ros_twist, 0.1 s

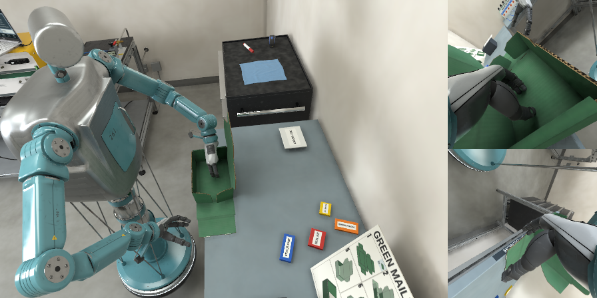R 329 -254 33, 85 -5 -52, -16 92 -35, 96, tips 15 -13 123, 21 106 124, 4 107 125. L 432 58 17, 7 0 -100, -9 100 -1, 44, tips 15 -15 124, 21 -72 125, 4 -76 125. Base. Camera 542 -791 988, -5 71 -70, 100 -3 -9

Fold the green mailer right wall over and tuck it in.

right_twist: {linear: {x: 0.000, y: -0.005, z: -0.086}, angular: {x: 0.07, y: -0.34, z: 0.14}}
right_gripper: {position: 0.096}
right_thumb: {thumb_x: 0.000, thumb_y: 0.000, thumb_z: 0.000}
right_index: {index_x: 0.000, index_y: 0.000, index_z: 0.000}
right_middle: {middle_x: 0.000, middle_y: 0.000, middle_z: 0.000}
left_twist: {linear: {x: 0.000, y: 0.000, z: 0.000}, angular: {x: 0.00, y: 0.00, z: 0.00}}
left_gripper: {position: 0.040}
left_thumb: {thumb_x: 0.000, thumb_y: 0.000, thumb_z: 0.000}
left_index: {index_x: 0.000, index_y: 0.000, index_z: 0.000}
left_middle: {middle_x: 0.000, middle_y: 0.000, middle_z: 0.000}
cmd_vel: {linear: {x: 0.000, y: 0.000}, angular: {z: 0.00}}
